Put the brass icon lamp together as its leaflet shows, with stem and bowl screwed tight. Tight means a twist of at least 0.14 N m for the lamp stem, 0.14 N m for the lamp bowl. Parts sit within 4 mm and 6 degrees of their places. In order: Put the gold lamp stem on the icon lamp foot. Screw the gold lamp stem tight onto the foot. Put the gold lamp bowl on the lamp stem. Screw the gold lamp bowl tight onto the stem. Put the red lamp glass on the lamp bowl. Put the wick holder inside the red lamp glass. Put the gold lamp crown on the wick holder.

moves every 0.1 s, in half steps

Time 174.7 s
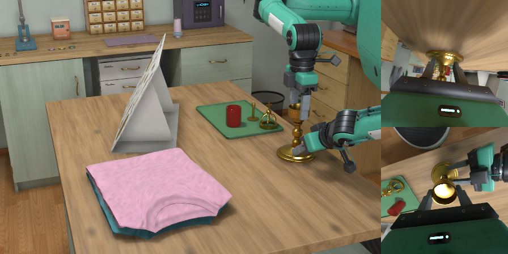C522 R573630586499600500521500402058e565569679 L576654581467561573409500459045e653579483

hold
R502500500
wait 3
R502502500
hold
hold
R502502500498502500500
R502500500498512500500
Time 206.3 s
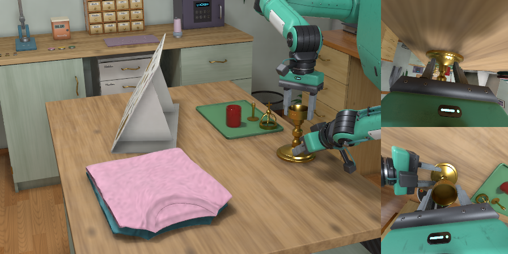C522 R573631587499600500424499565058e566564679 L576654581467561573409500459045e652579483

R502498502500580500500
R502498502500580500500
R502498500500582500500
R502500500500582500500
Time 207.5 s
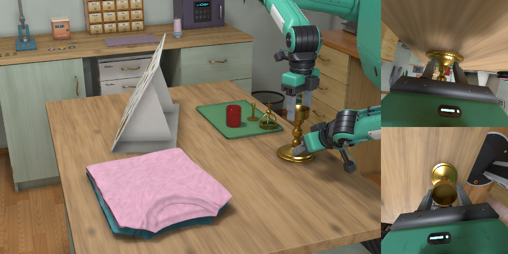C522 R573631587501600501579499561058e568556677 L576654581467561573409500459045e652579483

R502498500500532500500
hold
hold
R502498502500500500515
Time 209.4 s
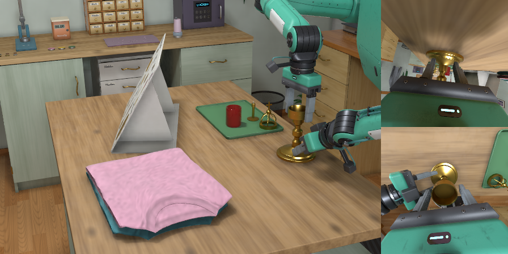C522 R573631587499600501454499589073e566562678 L576654581467561573409500459045e652579483

R500498502500378500500
R502498502500378500500
R502500502500378500500
R500500500500380500500
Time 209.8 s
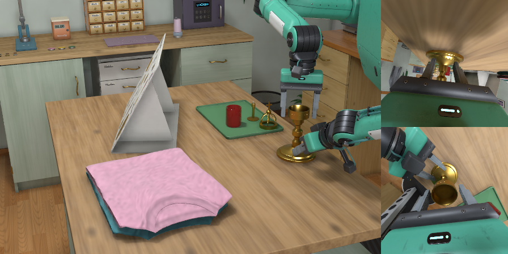C522 R573631587499600500400499508073e566566679 L576654581467561573409500459045e652579483

R502498500500380500500
R502498500500406500500
R502500500500452500500
hold
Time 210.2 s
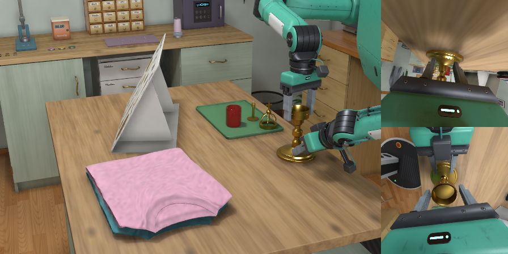C522 R573631587499600499415499447073e565568679 L576654581467561573409500459045e652579483

hold
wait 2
R500498502500500500494
hold
hold
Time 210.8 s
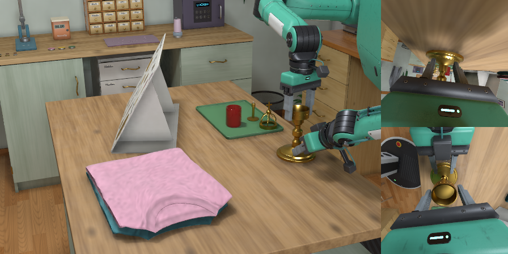C522 R573631587499600499416499446067e565568679 L576654581467561573409500459045e652579483

R502498502500500500494
hold
R502498500500500500494
R502500500
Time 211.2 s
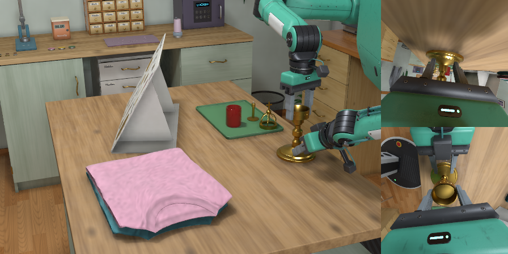C522 R573631587499600499416499446058e565568679 L576654581467561573409500459045e652579483

R502500500500500502494
hold
hold
hold
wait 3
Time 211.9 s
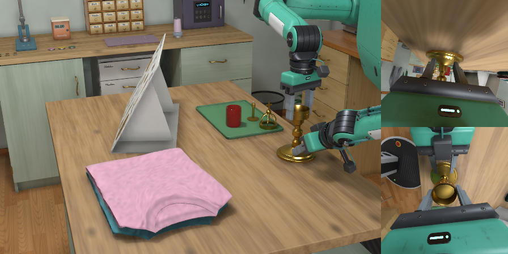C522 R573631587499600500416499445058e565568679 L576654581467561573409500459045e652579483

R502498502498518500500
R502498502498550500500
R502500502500572500500
R502500500500580500500
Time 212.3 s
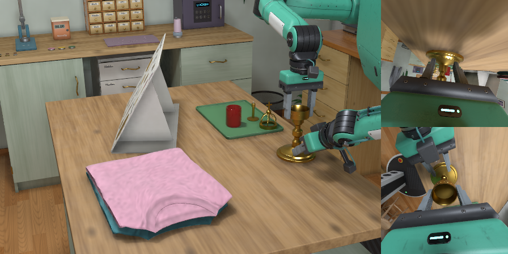C522 R573631587499600500402498481058e565567679 L576654581467561573409500459045e652579483

R502500500500582500500
R502498500500580500500
R502498500500580500500
R502498500498582500500
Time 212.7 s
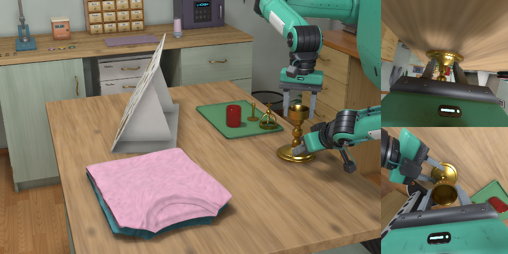C522 R573631587499600500408499540058e566565679 L576654581467561573409500459045e652579483

R502498500498582500500
R502498502500580500500
R500498502500580500500
R500498502500580500500
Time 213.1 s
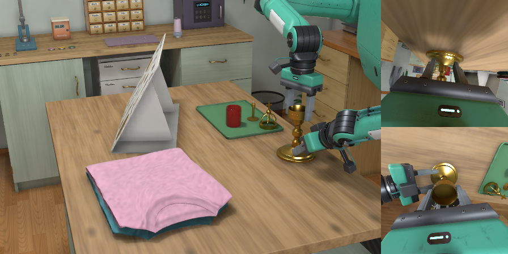C522 R573631587499600501440499580058e566563678 L576654581467561573409500459045e652579483

R502498502500582500500
R500498502500580500500
R500498502500580500500
R500498502500580502500
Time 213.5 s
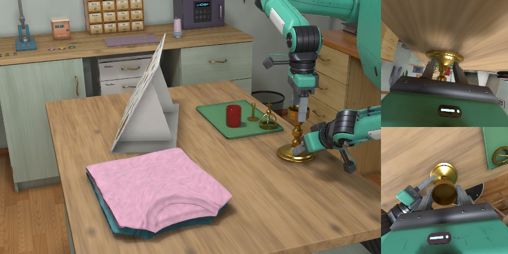C522 R573631587500600501496499600058e567561678 L576654581467560573409500459045e652579483

R500498502500582502500
R502498500498582500500
R502498500498580500500
R502500502500580500500
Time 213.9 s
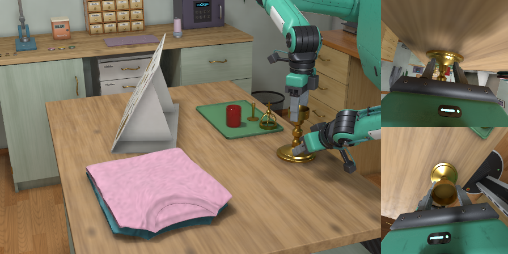C522 R573631587500600501553499585058e568558677 L576654581467561573409500459045e652579483

R500500502500580502500
R502498502500562502500
R502498502500532500500
hold
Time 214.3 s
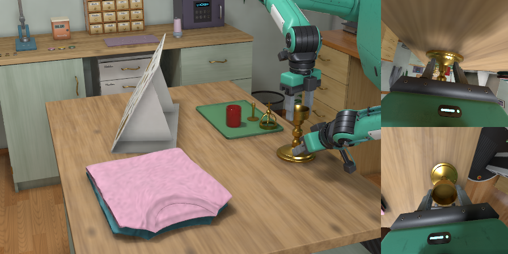C522 R573631587501600501584499554058e568555677 L576654581467560573409500459045e652579483

hold
R502498502500500500516
hold
hold
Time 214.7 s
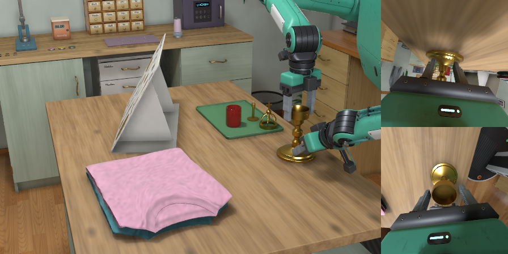C522 R573631587501600501584499554074e568555677 L576654581467561573409500459045e652579483

hold
hold
R500500500500474500500
R500500500500426500500
R502500500500390500500
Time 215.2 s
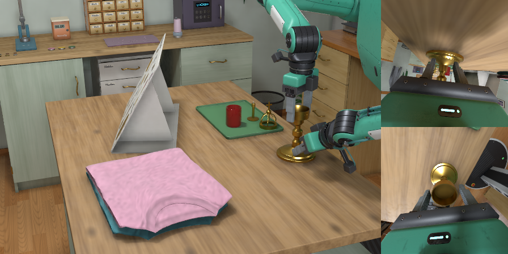C522 R573631587501600501569499573074e568557677 L576654581467561573409500459045e652579483

R502498502500380500500
R502498502500378500500
R500498500500378500500
R500498500500378500500
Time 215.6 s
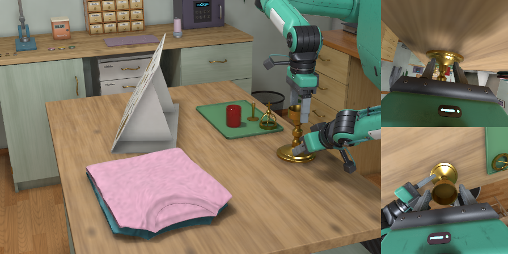C522 R573631587499600501475498597074e567561678 L576654581467561573409500459045e652579483

R500500502500380500500
R500500502500380500500
R502498502500378502500
R502498500500378500500
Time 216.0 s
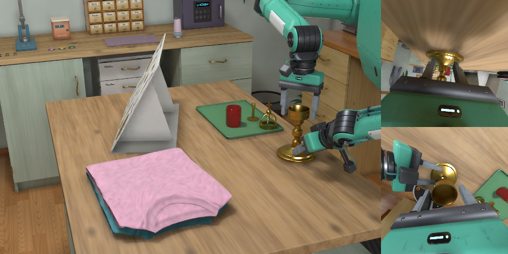C522 R573631587498600500409498541074e566564678 L576654581467561573409500459045e652579483

R500500500500380500500
R500500500500378500500
R502498502500380500500
R502498502500404500500
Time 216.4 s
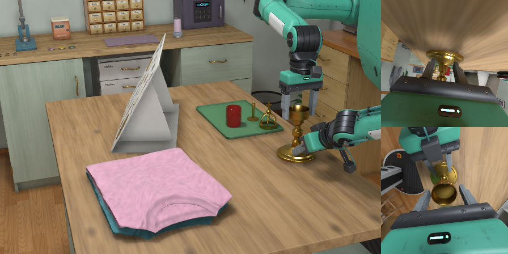C522 R573631587498600499407498465074e565567679 L576654581467561573409500459045e652579483

R502500500500452500500
hold
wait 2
R502498502
hold
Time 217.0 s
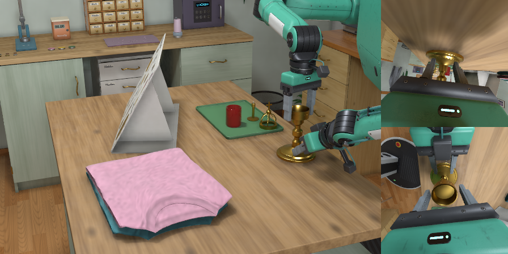C522 R573631586499600499416498446074e565568679 L576654581467561573409500459045e652579483

hold
hold
R500500502500500500494
hold
hold
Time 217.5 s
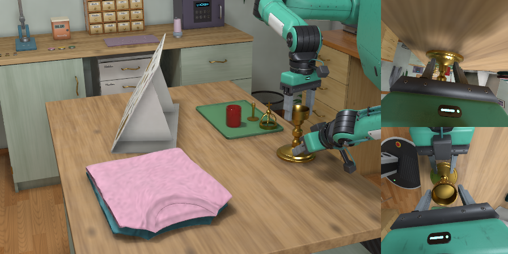C522 R573631587499600499416498446068e565568680 L576654581467561573409500459045e652579483

R502498500500500500494
hold
R502498500500500500494
hold
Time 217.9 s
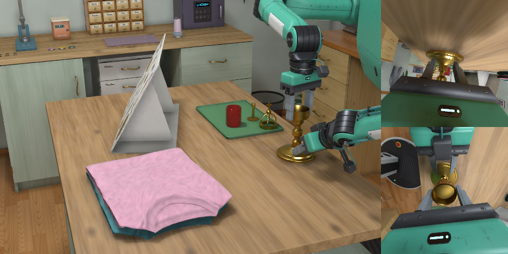C522 R573631587499600499416498446058e565568679 L576654581467561573409500459045e652579483

R502498502500500500494
hold
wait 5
R502498502500518500500
R502498502500550500500
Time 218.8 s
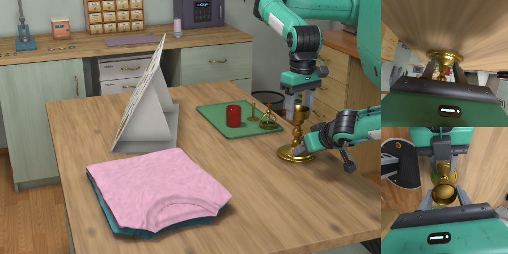C522 R573631587499600499413498450058e565568679 L576654581467560573409500459045e652579483

R502500500500572500500
R502500500500580500500
R502500502498580500500
R502500502498582500500
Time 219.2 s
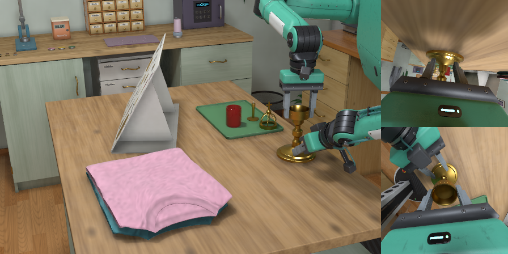C522 R573631587498600500400498497058e566566679 L576654581467561573409500459045e652579483

R502500502500580500500
R502498500500580500500
R502498500500580500500
R502498500500582500500
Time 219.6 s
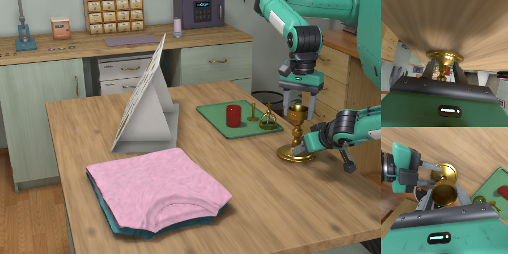C522 R573631587498600501420498559058e566564678 L576654581467561573409500459045e652579483

R502498502500582500500
R502498502500580500500
R502498500500580500500
R502498500500580500500
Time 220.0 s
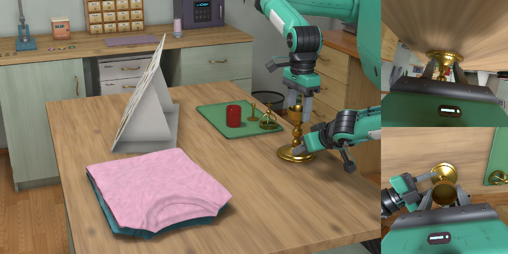C522 R573631587499600501467498594058e567562678 L576654581467561573409500459045e652579483

R502498500500580500500
R502498500500580500500
R500498502500582502500
R500498502500582502500
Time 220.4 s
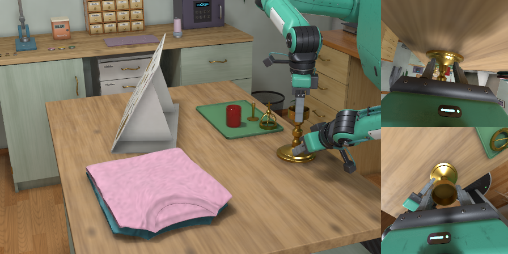C522 R573631587500600502519498598058e567559677 L576654581467561573409500459045e652579483

R502498500500580500500
R502498500498580500500
R502498500498580500500
R500498500500562500500
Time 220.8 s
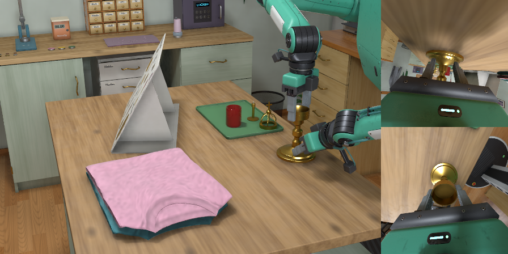C522 R573631587501600501571499571058e568557677 L576654581467561573409500459045e652579483

R500498500500532500500
hold
hold
R502498500500500500516
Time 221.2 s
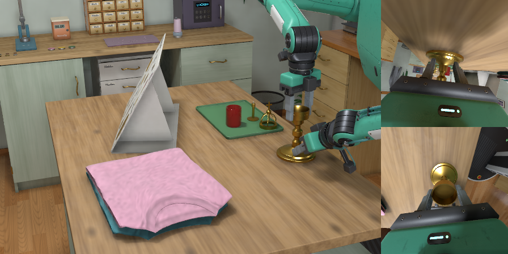C522 R573631587501600501584498554058e568556677 L576654581467561573409500459045e652579483

hold
R502500502
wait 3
R500498500
R500498500498500502500
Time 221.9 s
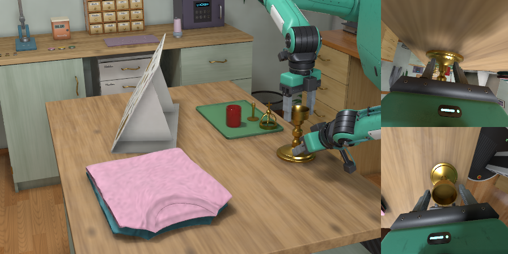C522 R573631586501600501584498554074e568556677 L576654581467561573409500459045e652579483

R502500500497500503500
hold
hold
hold
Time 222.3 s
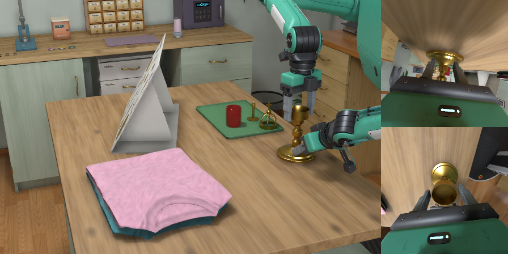C522 R573631586500600500584500554074e568556677 L576654581467561573409500459045e652579483

R500498502500472500500
R500498502500426500500
R502500502500392500500
R502500500500380500500
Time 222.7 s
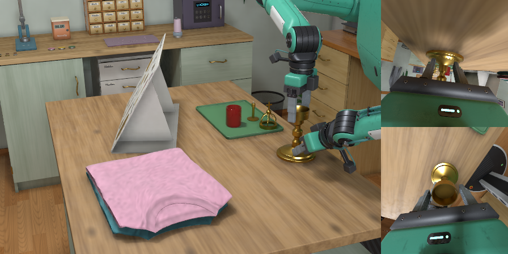C522 R573631587500600500551500586074e567558678 L576654581467561573409500459045e652579483

R500500500500378500500
R500498502500380500500
R502498502500380500500
R502498502500380500500
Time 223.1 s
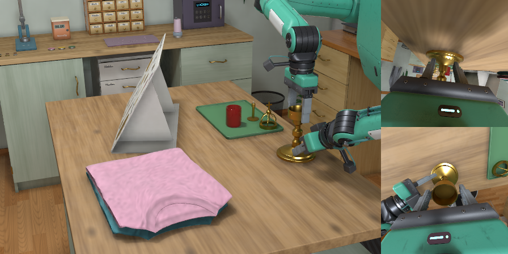C522 R573631587500600500465500594074e566563678 L576654581467561573409500459045e652579483

R502498502500378500500
R502500502500378502500
R502500502500378500500
R502498500500378500500
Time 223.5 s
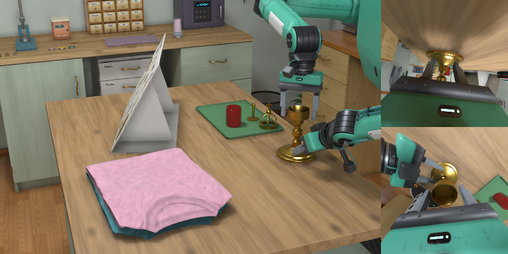C522 R573631587500600500409500541074e566566679 L576654581467561573409500459045e652579483

R500498500500378500500
R502500500500378500500
R502500502500406500500
R502498502500454500500
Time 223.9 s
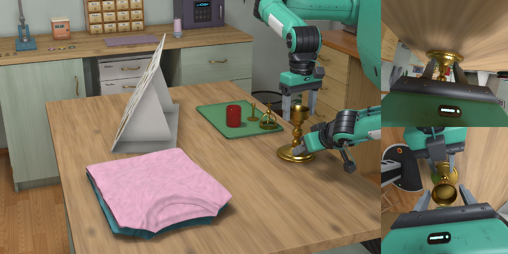C522 R573631587500600500413500451074e565568679 L576654581467561573409500459045e652579483

hold
hold
R502500500
hold
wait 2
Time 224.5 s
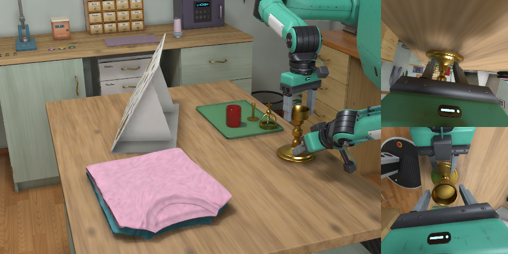C522 R573631587500600500416500446074e565568679 L576654581467561573409500459045e652579483

R500498500500500500494
hold
R502500502500500500494
R502500502
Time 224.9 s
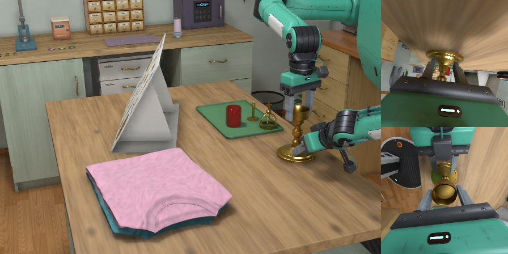C522 R573631587500600500416500446062e565568679 L576654581467561573409500459045e652579483

R502498502500500500494
hold
R502498500500500500494
hold
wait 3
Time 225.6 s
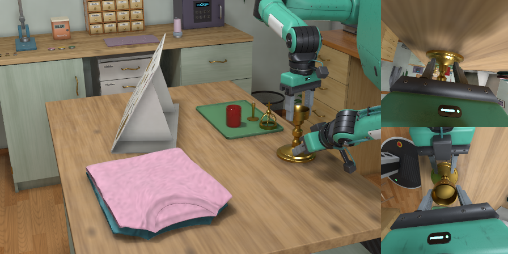C522 R573631587500600500416500446058e565568679 L576654581467561573409500459045e652579483

hold
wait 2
R502498502500518500500
R502498502500550500500
R502498502500572500500
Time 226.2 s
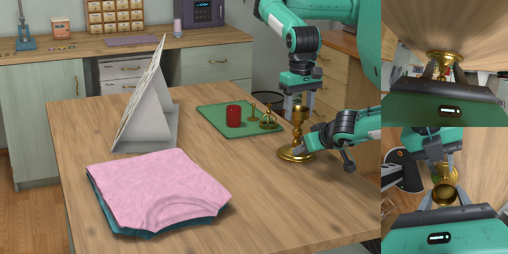C522 R573631587500600500405500468058e565568679 L576654581467561573409500459045e652579483

R502498500500578502500
R502498500500580502500
R502498502500580500500
R502498502500580500500
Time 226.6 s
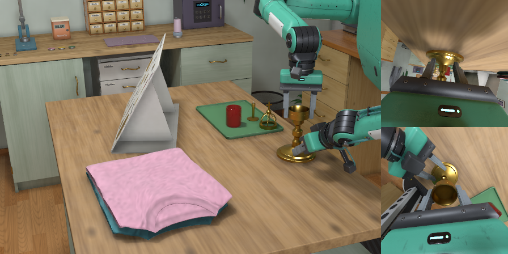C522 R573631587500600500403500526058e566566679 L576654581467561573409500459045e652579483

R502498502500582500500
R500498500500580502500
R500498500500580502500
R502498502500580500500
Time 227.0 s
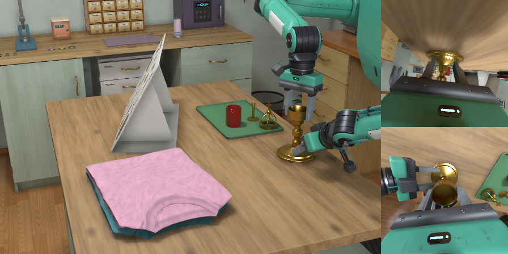C522 R573631587500600500430500571058e566564679 L576654581467561573409500459045e652579483

R502498502500580500500
R500498500500470500500
hold
hold
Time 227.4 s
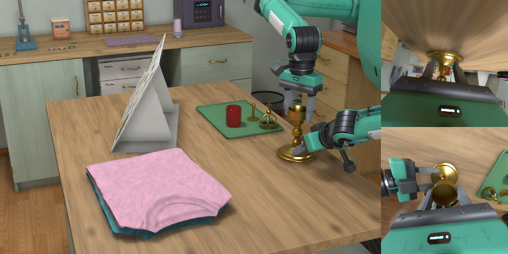C522 R573631587500600500431500572058e566564678 L576654581467561573409500459045e652579483

hold
hold
R502498500500500500516
hold
hold
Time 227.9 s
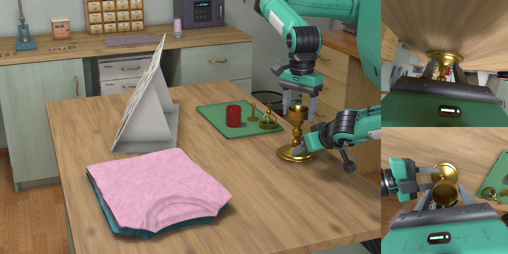C522 R573631586500600500431500573074e566564678 L576654581467561573409500459045e652579483

R500500502
hold
hold
hold
R502498502500476500500
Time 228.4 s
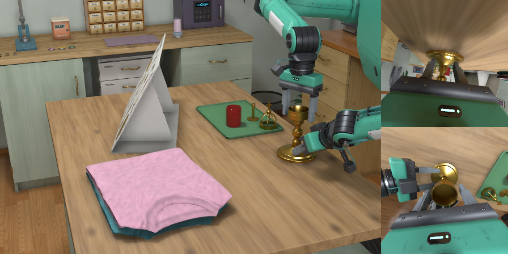C522 R573631587500600500431500572074e566564678 L576654581467561573409500459045e652579483

R502498502500430500500
R502498502500398500500
R502500502500390500500
R500500500500386500500
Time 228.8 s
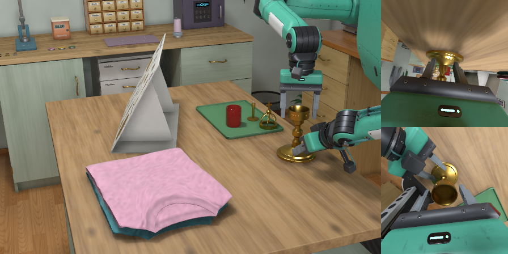C522 R573631587500600500401500517074e566566679 L576654581467561573409500459045e652579483

R502500500500410500500
R502498500500456500500
R502498502
hold
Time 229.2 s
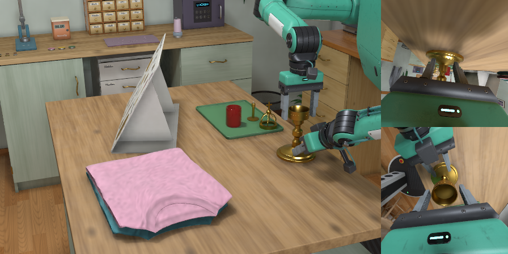C522 R573631587500600500403500476074e565568679 L576654581467561573409500459045e652579483

hold
hold
R500498502500500500494
hold
R502498500500502500494
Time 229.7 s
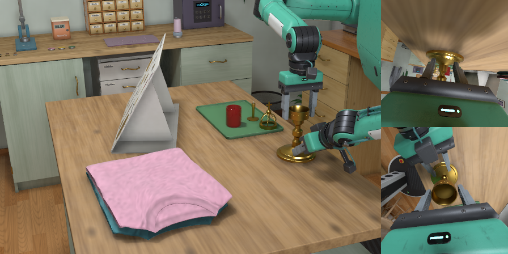C522 R573631587500600500403500476065e565568679 L576654581467561573409500459045e652579483

R502500500500502500494
R502500502500500500494
R502500502500500500494
R502498502500500500494
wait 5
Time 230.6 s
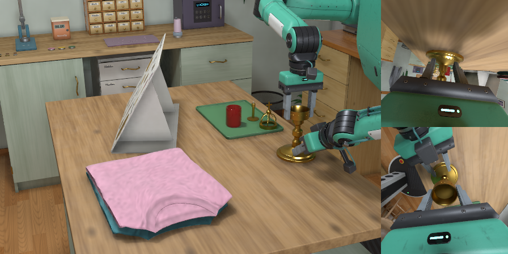C522 R573631587500600500403500477059e565568679 L576654581467560573409500459045e652579483

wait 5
R500498500
hold
hold
R500498502500504502500
R502498502500512502500
R500498502500520500500
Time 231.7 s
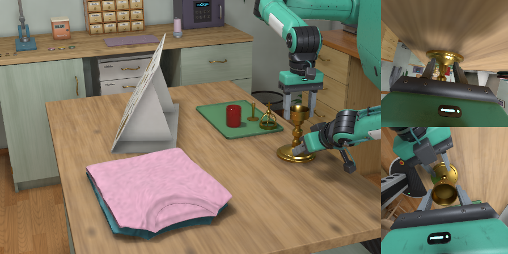C522 R573631587500600501402500480059e566567679 L576654581467561573409500459045e652579483

R500498500500522500500
R502498500500516500500
R502498500498510500500
R502498500498508500500
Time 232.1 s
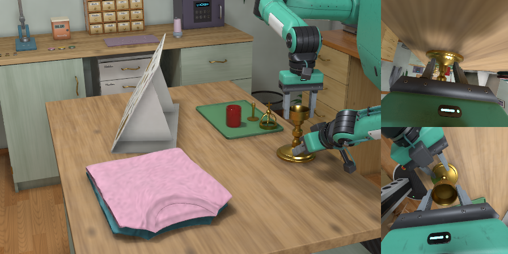C522 R573631587500600500400500491059e566567679 L576654581467561573409500459045e652579483

R502498502500500500500
hold
hold
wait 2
R502498500500498500515
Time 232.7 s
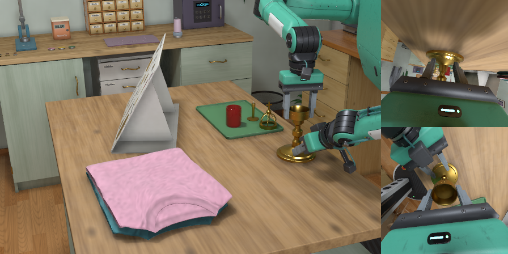C522 R573631587500600500400500491059e566567679 L576654581467561573409500459045e652579483

hold
hold
hold
R500500502
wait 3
